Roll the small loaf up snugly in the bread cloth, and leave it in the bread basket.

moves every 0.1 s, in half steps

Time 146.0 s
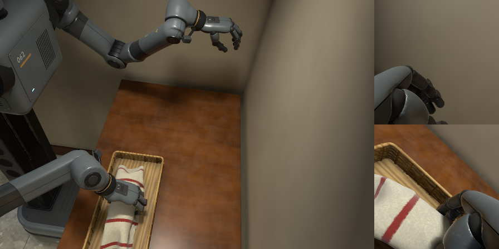C550 R466725353488599500599512498074t517499624i528590625m506588625r484586621e366673315 L547650466549587509413550496021t516472623i525435625m506435624r486434621e445683488

R506508499498500487500
R506508499498502487500
R508508500500502488500
hold
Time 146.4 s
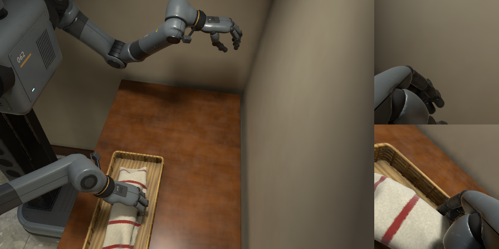C550 R468727353497600500600503497074t517499624i528590625m506588625r484586621e362675317 L547650466549587509413550496021t516472623i525435625m506435624r486434621e445683488

hold
hold
hold
hold
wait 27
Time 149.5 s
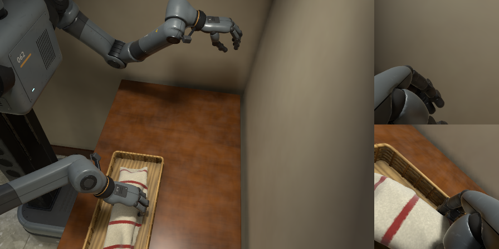C550 R468727353498600500600502497074t517499624i528590625m506588625r484586621e362675317 L547650466549587509413550496021t516472623i525435625m506435624r486434621e445683488

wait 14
R500500500
hold
R502502500500498498500
R502504500
